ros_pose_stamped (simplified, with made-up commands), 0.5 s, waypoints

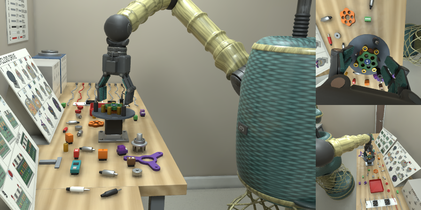R 582 -177 135, 2 0 -100, -89 46 -2, 84. Camera 668 894 375, -21 -95 -23, -98 20 5
pose: {position: {x: 0.5820, y: -0.1770, z: 0.1352}, orientation: {x: -0.518, y: 0.855, z: -0.006, w: 0.006}}
gripper: {position: 0.0839}

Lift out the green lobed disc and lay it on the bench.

pose: {position: {x: 0.5819, y: -0.1766, z: 0.1251}, orientation: {x: -0.518, y: 0.855, z: -0.006, w: 0.006}}
